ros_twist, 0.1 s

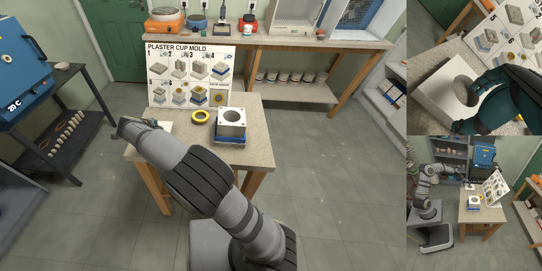R 492 326 53, 12 -2 -99, 98 -16 12, 53, tips 13 6 105, 17 72 105, 3 73 105. Base. Head -5 49. Camera 17 153 580, 65 -5 -76, -8 -100 0

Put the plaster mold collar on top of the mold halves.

twist: {linear: {x: -0.002, y: 0.006, z: -0.043}, angular: {x: 0.00, y: 0.00, z: 0.00}}
gripper: {position: 0.049}
thumb: {thumb_x: 0.001, thumb_y: 0.016, thumb_z: 0.000}
index: {index_x: 0.000, index_y: -0.011, index_z: 0.000}
middle: {middle_x: -0.001, middle_y: -0.015, middle_z: -0.001}
cmd_vel: {linear: {x: 0.000, y: 0.000}, angular: {z: 0.00}}
head: {pan: 0.00, tilt: 0.00}
